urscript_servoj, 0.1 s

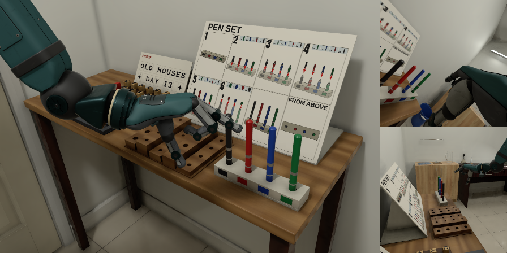R joints 33 25 130 -47 0, 549 -296 967, 48 -31 -82, 69 -44 57, 72, tips 15 -12 123, 15 106 124, 7 44 74. Torso joints 605. Camera 322 -692 1257, 39 78 -48, 88 -48 -7
servoj([0.5709, 0.4380, 2.2736, -0.8258, -0.0012])
rq_move(64)
set_thumb([0.015, -0.012, 0.123])
set_index([0.015, 0.106, 0.124])
set_middle([0.007, 0.044, 0.074])
set_torso([0.605])

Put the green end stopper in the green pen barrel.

halt
